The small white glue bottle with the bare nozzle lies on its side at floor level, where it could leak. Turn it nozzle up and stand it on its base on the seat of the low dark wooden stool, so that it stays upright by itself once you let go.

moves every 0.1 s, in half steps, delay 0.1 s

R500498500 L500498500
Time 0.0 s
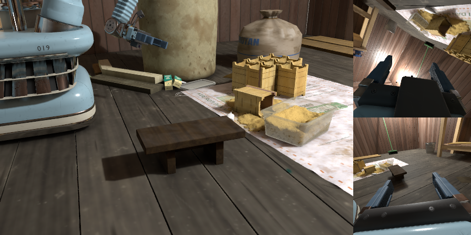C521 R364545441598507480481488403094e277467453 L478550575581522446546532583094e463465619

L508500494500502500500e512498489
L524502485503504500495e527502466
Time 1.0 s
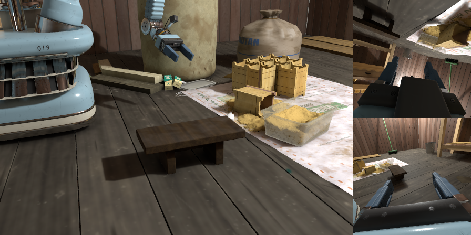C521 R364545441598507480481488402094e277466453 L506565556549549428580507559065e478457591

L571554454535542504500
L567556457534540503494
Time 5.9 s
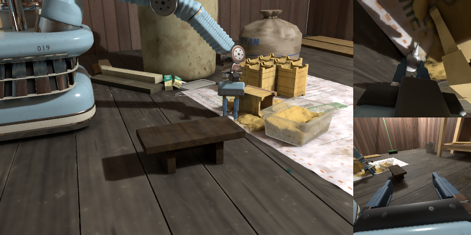C521 R364545441598507480481488402094e277466453 L542615535492592462598500479028e487508553

hold
hold
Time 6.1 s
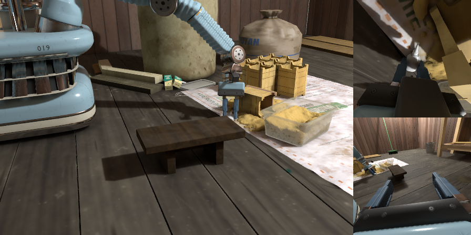C521 R364545441598507480481488402094e277466453 L542615535491592462598500479028e487508553

L499476498
L497456495502504496500
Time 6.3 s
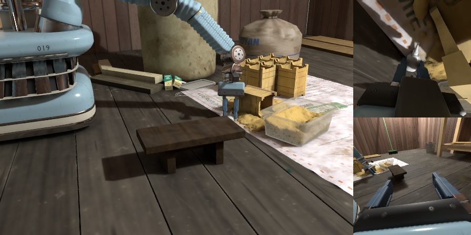C521 R364545441598507480481488402094e277466453 L542615535491592462598501479028e487506552

L493434483507516490500
L490424473514528482500
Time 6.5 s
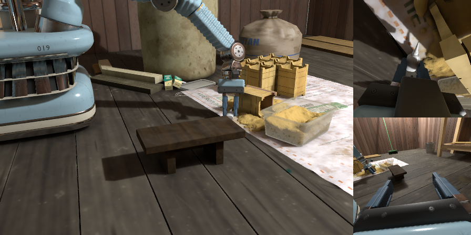C521 R364545441598507480481488402094e277466453 L541610534493593463597498477028e488497549

L486422463521536475500
L483432458526540471500
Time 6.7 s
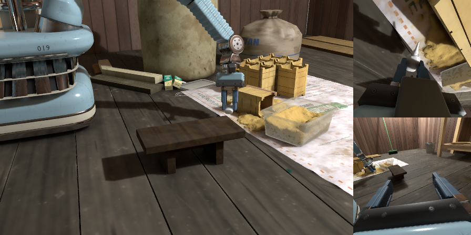C521 R364545441598507480481488402094e277466453 L540602530496595469594493466028e487484543

L481440452528542470500
L477446447527542469500
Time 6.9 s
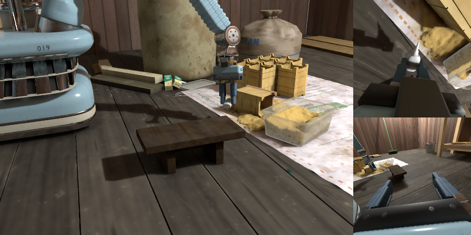C521 R364545441598507480481488402094e277466453 L538595526503598479586487451028e484474536

L473448441527540466500
L468450434528538463500
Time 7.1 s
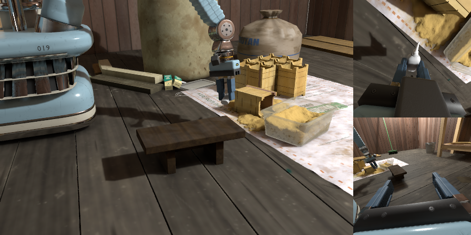C521 R364545441598507480481488402094e277466453 L536590520512598487576482437028e479466528

L466456431525538463500
L463460428523538459500
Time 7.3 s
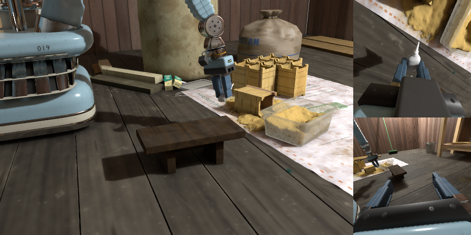C521 R364545441598507480481488402094e277466453 L532585513524597494564480426028e473460520

L461466425520538459500
L461470425519536457500
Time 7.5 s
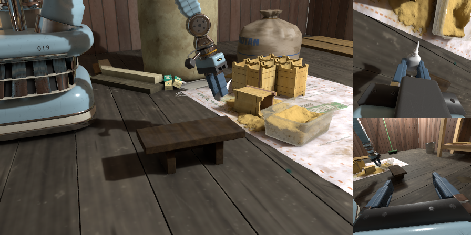C521 R364545441598507480481488402094e277466453 L528581505537593497549478416028e466456513

L458476424516536457500
L457480425514538458500
